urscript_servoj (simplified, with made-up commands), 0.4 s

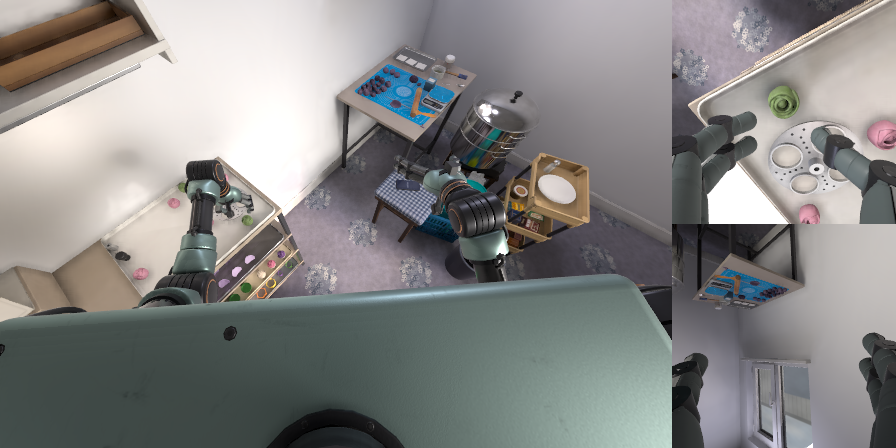R joints -18 19 140 3 -56 -73, 500 -268 1199, 91 0 -42, 0 100 0, 126, tips 0 -75 146, 12 74 147, -12 74 147. L joints 19 10 77 9 -91 -77, 537 318 948, 8 2 -100, -26 97 0, 45, tips 0 32 145, 12 -31 146, -12 -31 146. Torso joints 918. Base. Camera 114 -3 1658, 43 -3 -90, -7 -100 0
right: servoj([-0.3113, 0.3293, 2.4376, 0.0504, -0.9840, -1.2726])
right: rq_move(0)
right: set_thumb([0.000, -0.075, 0.146])
right: set_index([0.012, 0.074, 0.147])
right: set_middle([-0.012, 0.074, 0.147])
left: servoj([0.3240, 0.1785, 1.3509, 0.1493, -1.5922, -1.3467])
left: rq_move(163)
left: set_thumb([0.000, 0.032, 0.145])
left: set_index([0.012, -0.031, 0.146])
left: set_middle([-0.012, -0.031, 0.146])
set_torso([0.918])
set_base([0.000, 0.000, 0.0000])

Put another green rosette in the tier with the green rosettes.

right: servoj([-0.3106, 0.3234, 2.4380, 0.0488, -0.9860, -1.2787])
left: servoj([0.3239, 0.1723, 1.3092, 0.1449, -1.5506, -1.3513])
left: rq_move(149)
left: set_thumb([0.000, 0.036, 0.145])
left: set_index([0.012, -0.035, 0.146])
left: set_middle([-0.012, -0.035, 0.146])
